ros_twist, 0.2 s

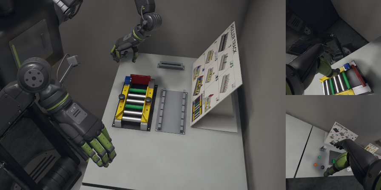R 487 -229 373, 0 0 -100, 100 0 0, 96, tips 15 -12 123, 21 106 124, 4 106 125, -13 107 122, -28 104 102. L 257 328 176, 1 -2 -100, 94 35 0, 52, tips 15 -13 124, 23 -81 126, 7 -80 125, -10 -40 66, -21 -39 60. Base. Camera 807 -580 991, -33 64 -70, 88 47 1

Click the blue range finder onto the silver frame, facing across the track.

right_twist: {linear: {x: 0.000, y: 0.000, z: 0.000}, angular: {x: 0.00, y: 0.00, z: 0.00}}
right_gripper: {position: 0.096}
right_thumb: {thumb_x: 0.000, thumb_y: 0.000, thumb_z: 0.000}
right_index: {index_x: 0.000, index_y: 0.000, index_z: 0.000}
right_middle: {middle_x: 0.000, middle_y: 0.000, middle_z: 0.000}
right_ring: {ring_x: 0.000, ring_y: 0.000, ring_z: 0.000}
right_little: {little_x: 0.000, little_y: 0.000, little_z: 0.000}
left_twist: {linear: {x: -0.037, y: -0.046, z: 0.047}, angular: {x: 0.00, y: 0.00, z: 0.00}}
left_gripper: {position: 0.052}
left_thumb: {thumb_x: 0.000, thumb_y: 0.000, thumb_z: 0.000}
left_index: {index_x: 0.000, index_y: 0.000, index_z: 0.000}
left_middle: {middle_x: 0.000, middle_y: 0.000, middle_z: 0.000}
left_ring: {ring_x: 0.000, ring_y: 0.000, ring_z: 0.000}
left_little: {little_x: 0.000, little_y: 0.000, little_z: 0.000}
cmd_vel: {linear: {x: 0.000, y: 0.000}, angular: {z: 0.00}}
